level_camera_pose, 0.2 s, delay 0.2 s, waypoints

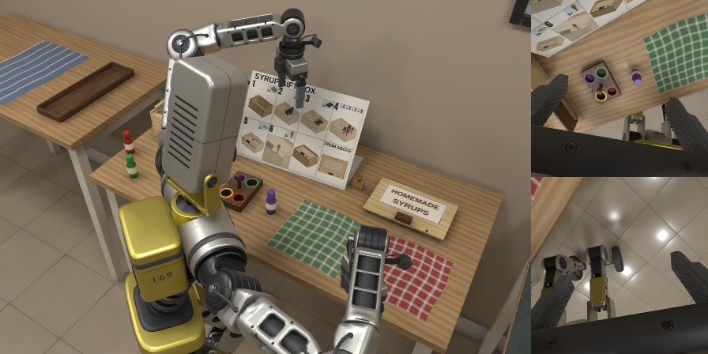R 205 960 639, 0 100 0, 38 0 -93, 110. L 69 779 1216, 0 100 0, 38 0 -93, 110. Base. Camera 1150, 0 67 74, 100 0 0
R551740410500600500538500407110 L517695554500600500538500407110 B500500500

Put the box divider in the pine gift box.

R551740409500600500538500407110 B536503592
